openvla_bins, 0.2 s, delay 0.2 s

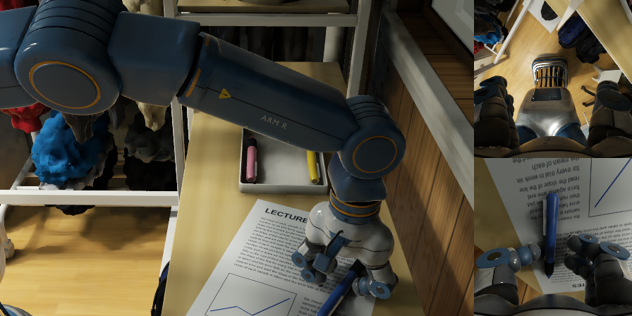R 138 156 708, 0 83 56, -81 -33 48, 31, tips 0 -27 108, 15 26 109, -15 26 109. L -256 -294 928, 0 83 56, 70 40 -59, 115, tips 0 72 116, 15 -71 117, -15 -71 117. Camera 547, 0 -83 -56

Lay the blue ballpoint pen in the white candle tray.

128 128 128 128 128 128 64 128 129 129 128 125 128 128 125 128 128 128 128 128 128 128 255 128 128 128 128 128 128 128 128 128
